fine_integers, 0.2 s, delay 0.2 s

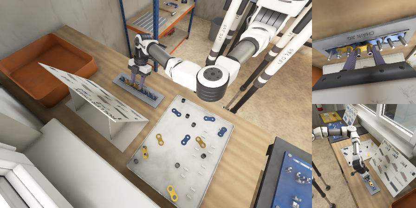R 583 -393 854, 38 0 -93, -1 100 0, 45. Base. Camera 928 -23 1473, -42 -30 -86, -58 81 0
58321,-39283,85438,-152,27563,36,4488,0,0,0

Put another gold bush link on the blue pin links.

58323,-39283,84485,-159,27565,31,3489,-9,-24,1
